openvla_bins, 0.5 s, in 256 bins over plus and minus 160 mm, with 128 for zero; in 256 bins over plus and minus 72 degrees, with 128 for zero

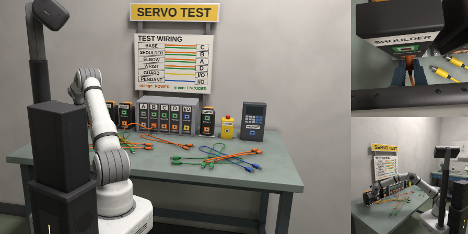R -505 15 1731, 8 69 72, 98 7 -18, 14. Base. Camera 557, 2 -96 -27

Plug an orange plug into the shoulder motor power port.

128 128 127 128 128 128 65 128 128 128
